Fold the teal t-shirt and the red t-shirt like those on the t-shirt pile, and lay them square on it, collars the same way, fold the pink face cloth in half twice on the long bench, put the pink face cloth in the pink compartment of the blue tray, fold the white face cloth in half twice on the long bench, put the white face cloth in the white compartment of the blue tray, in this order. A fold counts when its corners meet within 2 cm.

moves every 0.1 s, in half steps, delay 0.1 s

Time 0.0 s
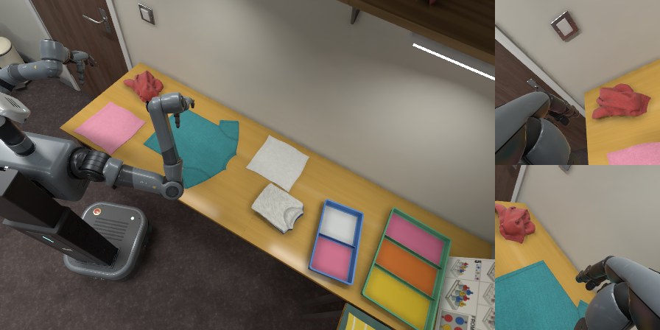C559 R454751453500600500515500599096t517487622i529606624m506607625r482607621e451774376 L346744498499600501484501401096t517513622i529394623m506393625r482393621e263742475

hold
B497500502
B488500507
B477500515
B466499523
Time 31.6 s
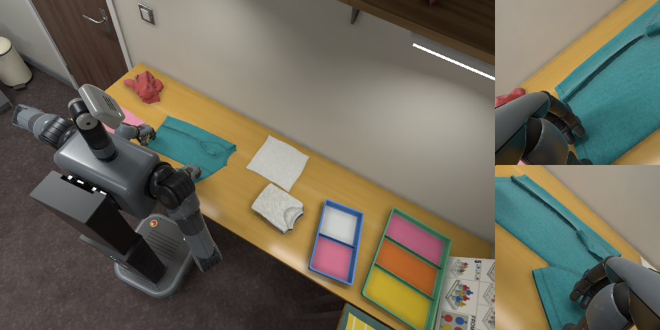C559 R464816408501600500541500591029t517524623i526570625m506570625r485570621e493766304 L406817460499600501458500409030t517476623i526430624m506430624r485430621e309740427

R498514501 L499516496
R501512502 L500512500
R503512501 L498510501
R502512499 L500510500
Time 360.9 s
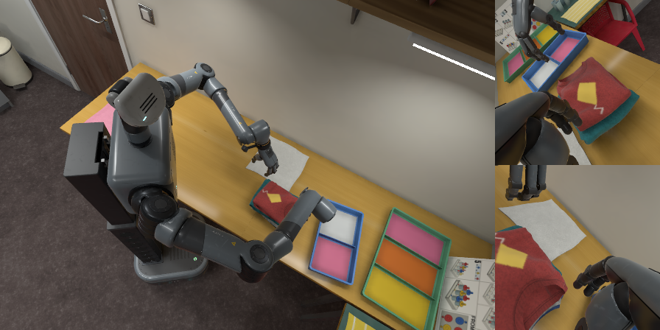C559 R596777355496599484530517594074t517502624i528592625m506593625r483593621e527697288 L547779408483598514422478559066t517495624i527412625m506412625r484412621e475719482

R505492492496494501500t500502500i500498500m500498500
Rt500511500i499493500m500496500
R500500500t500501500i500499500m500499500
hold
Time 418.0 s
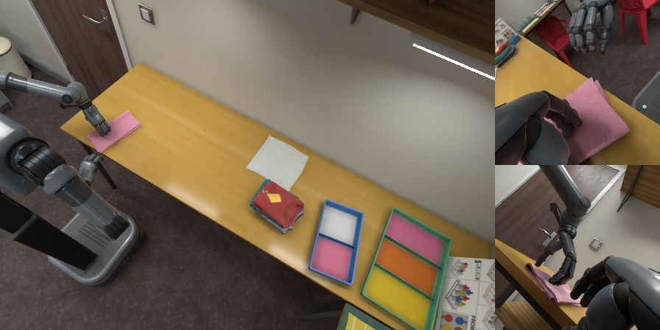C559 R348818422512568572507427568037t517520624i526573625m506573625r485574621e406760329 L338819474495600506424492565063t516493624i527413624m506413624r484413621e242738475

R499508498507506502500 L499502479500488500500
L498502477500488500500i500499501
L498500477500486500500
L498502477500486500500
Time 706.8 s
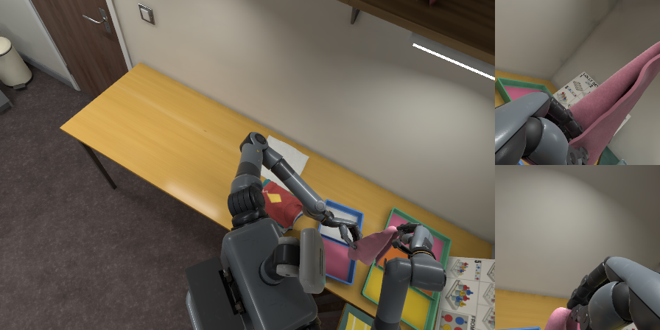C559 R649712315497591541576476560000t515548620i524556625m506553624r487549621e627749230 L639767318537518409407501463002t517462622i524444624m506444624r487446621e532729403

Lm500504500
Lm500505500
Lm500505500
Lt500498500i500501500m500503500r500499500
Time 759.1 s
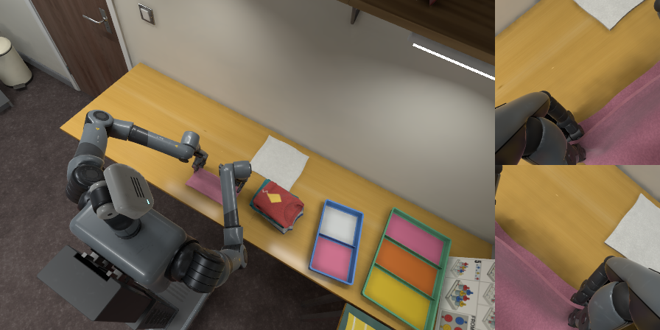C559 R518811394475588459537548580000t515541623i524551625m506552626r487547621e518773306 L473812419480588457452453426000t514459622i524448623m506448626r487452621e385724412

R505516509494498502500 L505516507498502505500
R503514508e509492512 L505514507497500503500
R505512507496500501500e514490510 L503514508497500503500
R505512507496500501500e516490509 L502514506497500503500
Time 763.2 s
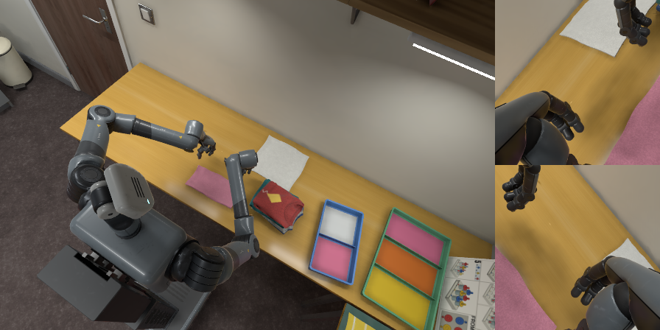C559 R527800408494595469519532593043t516517623i526577625m506577625r485577621e528765313 L480801434477595479431469434043t517483623i526423624m506423624r485423621e388719414

L500498500502502499500
hold
hold
R497504499500504500500
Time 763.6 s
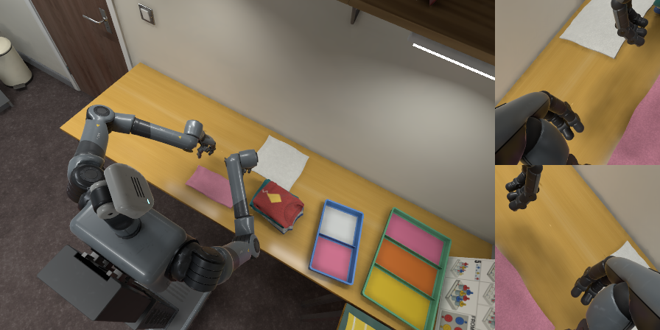C559 R527800408495595469518531593043t516517623i526577625m506577625r485577621e528765313 L480801434478595480430470435043t517483623i526423624m506423624r485423621e388718414

R495508498500508500500
R490514495497512499500
R487520494497518499500
R485526493497522499500
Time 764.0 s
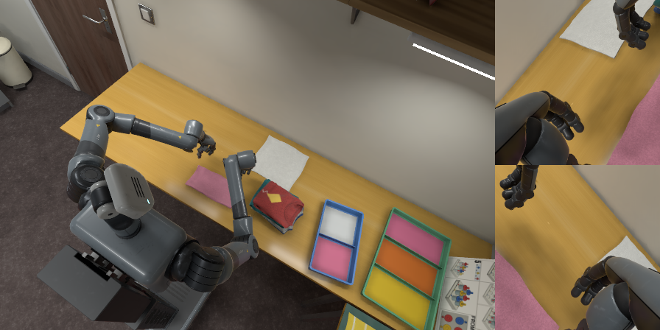C559 R526802408493595469525532592044t516517623i526577625m506577625r485577621e527766313 L480801434478595480430470435043t517483623i526423624m506423624r485423621e388718414

R486528490496522499500
R486528492496522499500
R488528491497520499500
R490528491497514499500
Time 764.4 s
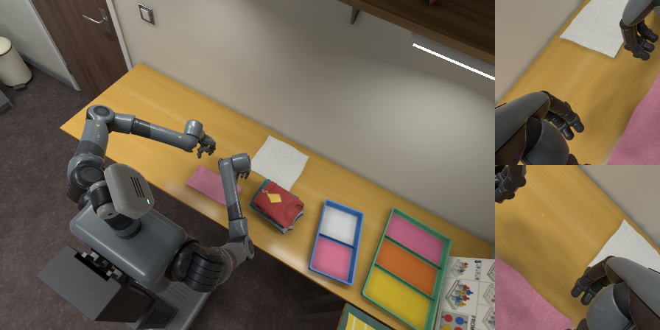C559 R523808406488594468540534585044t517517623i526577625m506577625r485577621e523768312 L480801434478595480430470435043t517483623i526423624m506423624r485423621e388718414

R491526493499510498500
R493524494
R495522493
R497520497
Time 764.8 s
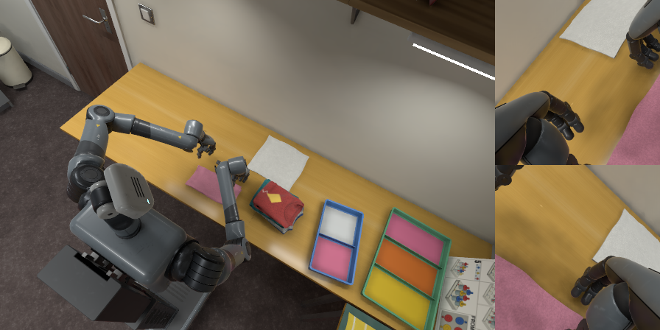C559 R521814404487594468545534582044t517517623i526577625m506577625r485577621e521770310 L480801434478595480430470435043t517483623i526423624m506423624r485423621e388718414

R497518499
R497514499
R497510499
R497506497
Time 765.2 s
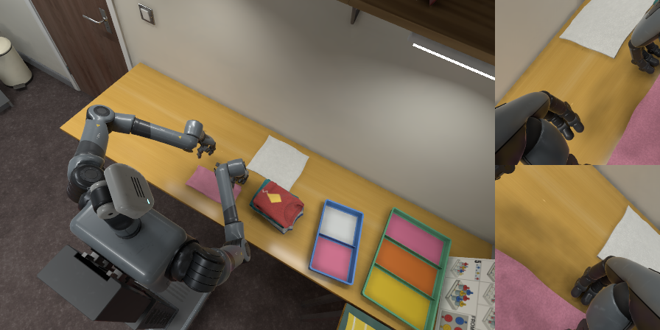C559 R520817404487594468545534583044t517517623i526577625m506577625r485577621e520771309 L480801434478595480430470435043t517483623i526423624m506423624r485423621e388718414

R498502494
R497500492
R497500491
R496498489
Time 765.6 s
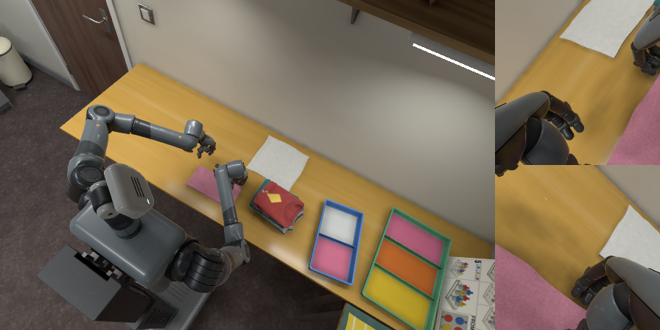C559 R520818403487594468545534583044t517517623i526577625m506577625r485577621e520772309 L480801434478595480430470435043t517483623i526423624m506423624r485423621e388718414

R494498489
R492500490
R492500490
R494500489498500501500
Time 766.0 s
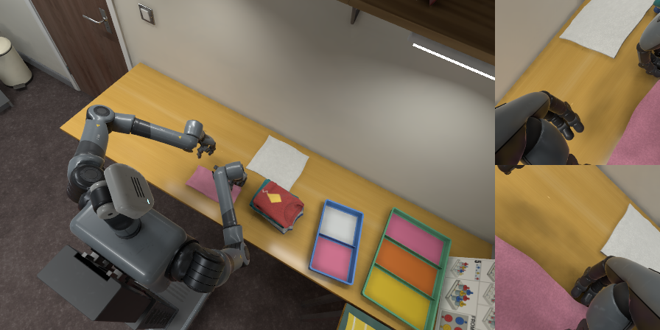C559 R518818401487594469545534583044t517517623i526577625m506577625r485577621e519773306 L480801434478595480430470435043t517483623i526423624m506423624r485423621e388718414

R497500491
hold
R499500498
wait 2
R499500498504500499500i500499500
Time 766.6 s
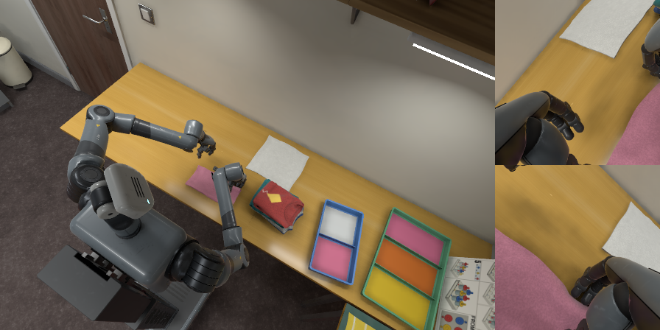C559 R518818399487594468545535582044t517517623i526577625m506577625r485577621e519773305 L480801434478595480430470435043t517483623i526423624m506423624r485423621e388718414

R499500498509498495500t500501500i500499500r500498500
R499502496514496493500m500499500r500499500
R499504496516496492500m500499500r500498500
R499504496516496492500t500504500i500498500r500495500e508504469
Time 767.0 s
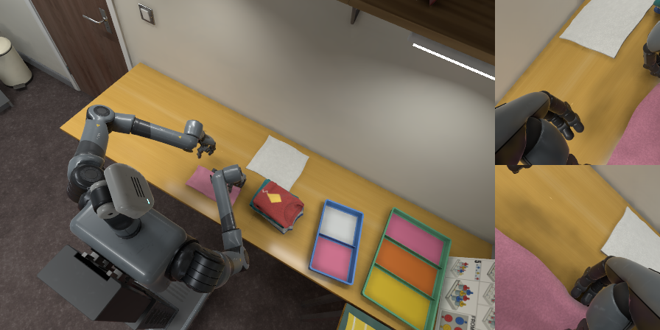C559 R518818399490596473545528585043t517518623i526576625m506577625r485576621e519774302 L480801434478595480430470435043t517483623i526423624m506423624r485423621e388718414

R499504496514496493500t501507500i500496500m500498500
R499504496509498495500t501504500i500498500m500499500r500498500
R499500498506498498500t500497500i500502500m500501500r500504500
R499500496504498499500t500493500i500505500m500503500r499507500
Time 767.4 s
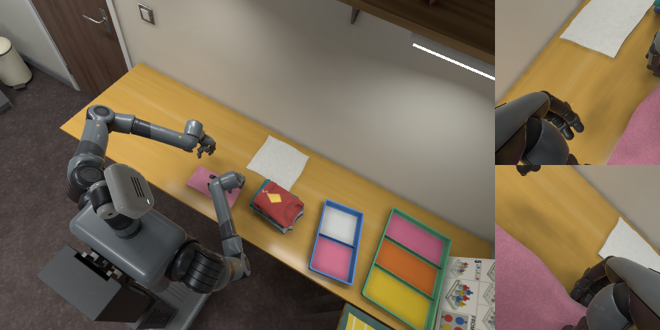C559 R518819399496598483544517588035t517523623i526573625m506575625r485572621e520775296 L480801434478595480430470435043t517483623i526423624m506423624r485423621e388718414

R500500494504500499500t500495500i500502500m500501500r500504500
R497500492t500493500i501505500m500505500r499506500
R497500492502500499500t500497500i500502500m500502500r500502500
R497500492502498499500t500493500i501507500m500507500r499507500
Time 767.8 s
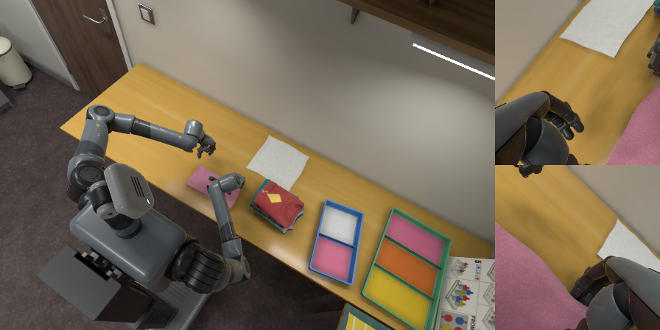C559 R517819398497599485544515589045t517516623i526578625m506578625r485578621e520775294 L480801434478595480430470435043t517483623i526423624m506423624r485423621e388718414

R497500492504498499500t500498500i500502500m500501500r500501500
R495500493t500493500i501506500m500506500r499506500
R495500493t500498500i500501500m500502500r500502500
R498500494t500493500i501506500m500507500r499507500
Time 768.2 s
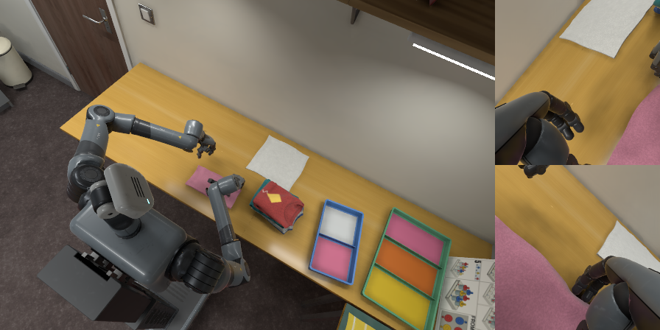C559 R517819396498599487543512590056t517511624i527583625m506583625r484583621e520776292 L480801434478595480430470435043t517483623i526423624m506423624r485423621e388718414

R498500494501500497500t500498500i500502500m500502500r500502500
R499498496t500494500i501506500m500506500r499506500
R499498496
hold
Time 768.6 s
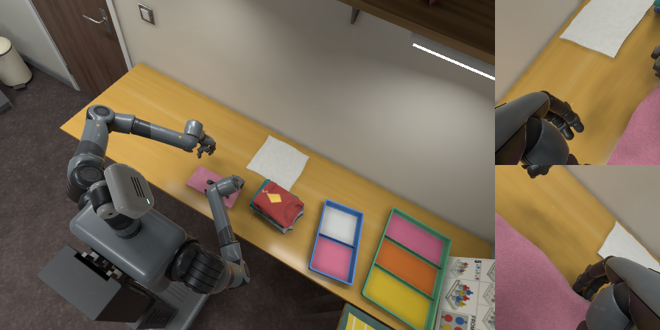C559 R516819395499599488543511590066t517506624i527588625m506588625r484589621e520776290 L480801434478595480430470435043t517483623i526423624m506423624r485423621e388718414

hold
hold
Rt500499500i500501500
R500498500495500504500
R501496502489500506500t500498500i500502500m500502500r500502500
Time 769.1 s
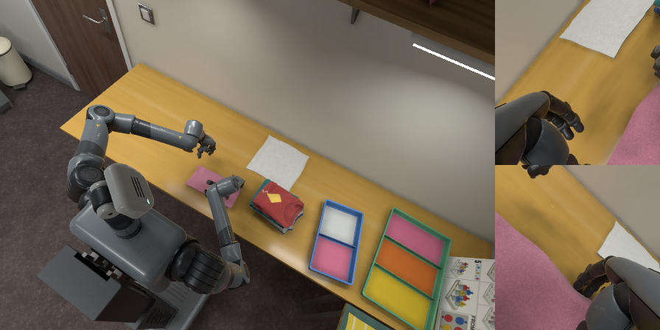C559 R516819395499599487543512590073t517502624i528591625m506592625r483592621e520776290 L480801434478595480430470435043t517483623i526423624m506423624r485423621e388718414

R499494504484500508500
R499494504480500509500t500498500i500502500m500502500
R499492504482500509500
R501490504486500507500
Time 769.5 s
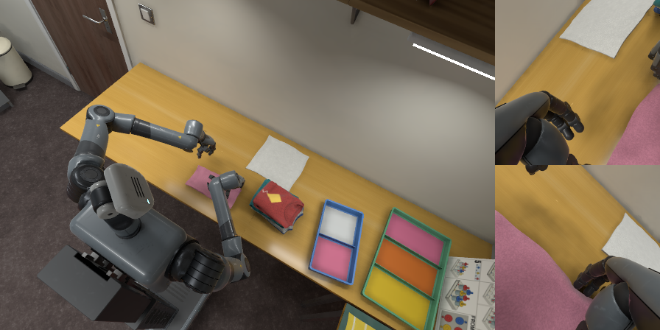C559 R516817395493597475542525587077t517500624i528594625m506594625r483594621e520775296 L480801434478595480430470435043t517483623i526423624m506423624r485423621e388718414

R501490504
R502492506496500501500
R505492507
R505490509
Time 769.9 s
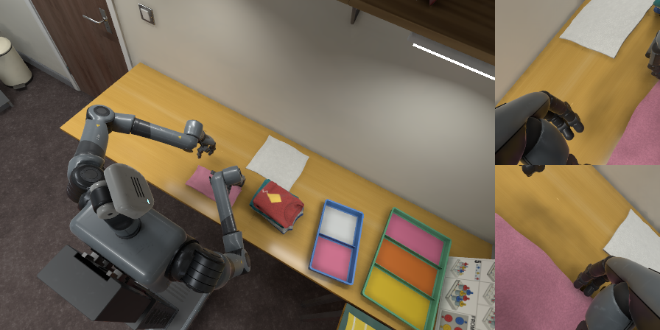C559 R516815396490595470541531586078t517499624i528594625m506594625r483594621e520774300 L480801434478595480430470435043t517483623i526423624m506423624r485423621e388718414

R506490511
R507488514t500501500r500499500
R510484516502496499500t500505501i500498500m500499500
R515480518502494499500t500502500m500498500
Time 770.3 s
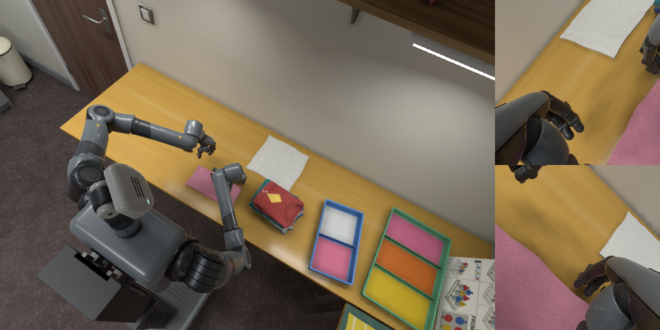C559 R518813399490595470541531586078t517500624i528594625m506594625r483593621e521773303 L480801434478595480430470435043t517483623i526423624m506423624r485423621e388718414

R522474520504490501500t500505500i500497500r500497500
R527470522504486501500t501516500i499492501m500495500r500495500
R527468522506482500500t500502500i500496500r500496500
R527466522506480500500t500502500i500497500m500495500r500496500
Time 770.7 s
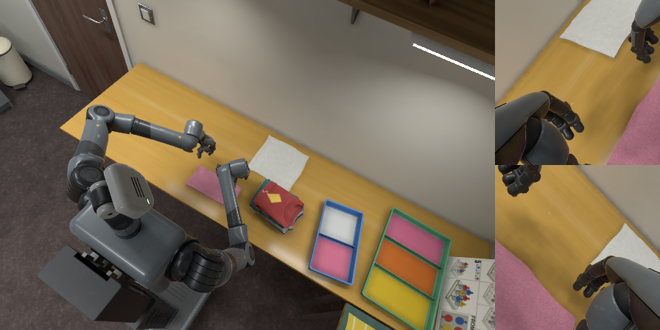C559 R523808403493596472533529590062t517510624i527588625m506590625r484589621e524770306 L480801434478595480430470435043t517483623i526423624m506423624r485423621e388718414

R525468521507482502500i500498499m500495500r500496500
R522472520505484502500t500502500i500496500m500495500r500495500
R518480515503488501500t500501500i500499500m500499500
R512486510502492499500t500512499i500494500m500496499
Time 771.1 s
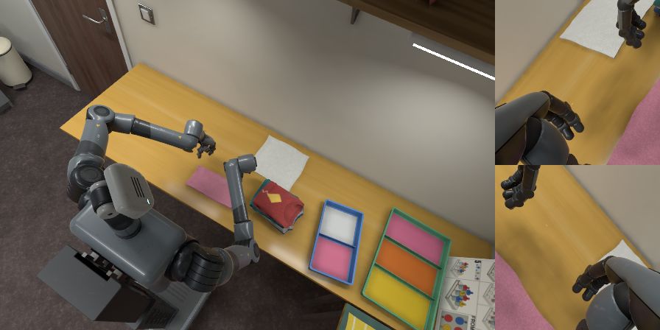C559 R528801408495597475520525595058t517509624i527584625m506584625r484584621e528767309 L480801434478595480430470435043t517483623i526423624m506423624r485423621e388718414

R506494504502496499500t500500499i500499500m500499500
R501496502t500505500i500496500m500497500
Rt500495500i500501500m500501500
Ri500501500
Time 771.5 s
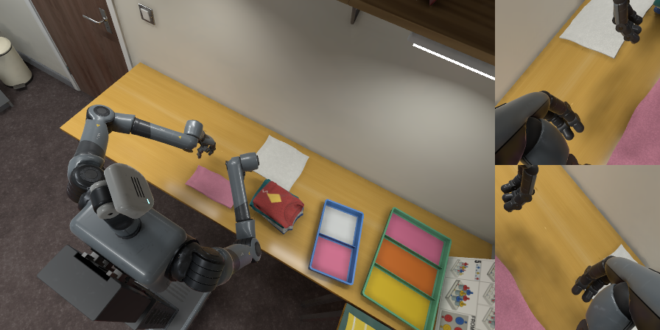C559 R529800409496597476518524595051t517514624i527581625m506582624r484583621e529766310 L480801434478595480430470435043t517483623i526423624m506423624r485423621e388718414

Rm500501500 L499500498
R497502497500496500500 L499502496500498500500
R493504492500488500500t500501500m500499500r500499500 L497502491
R489504487498478501500t500501500 L495504481499494503500
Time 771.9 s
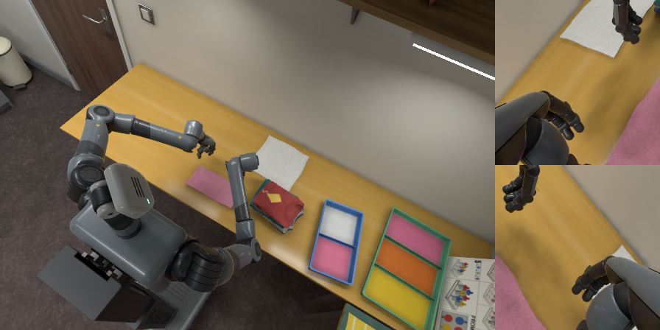C559 R528800409497597476516524596055t517511623i527582625m506583624r484583621e529766310 L480801434478595480431470435043t517483623i526423624m506423624r485423621e387719414

R485506482497472499500i500499500m500498500r500498500 L495506474499492503500
R484508478497468499500t500504500i500498500m500499500 L493508470501490502500
R485510476497464499500t500501500m500499500 L491508469501490502500
R487508475497464499500t500505500i500497500m500499500 L491508469501490502500
